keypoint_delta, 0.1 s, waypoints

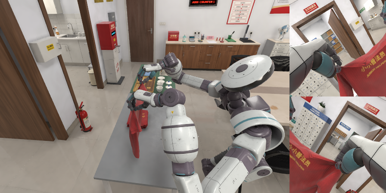R -28 504 950, -50 86 -9, -85 -51 -16, 0, tips 19 55 151, 26 69 154, 5 66 153. L -65 502 648, -46 86 21, 78 51 -37, 0, tips 22 -54 151, 31 -70 153, 6 -67 152. Base. Camera 1075, -1 55 83, 100 2 0

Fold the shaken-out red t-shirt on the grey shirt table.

R464427504502501500502502500t507526488i503477490m501493497 L464430506502502499502502499t504474487i498518492m501506497 B500500500
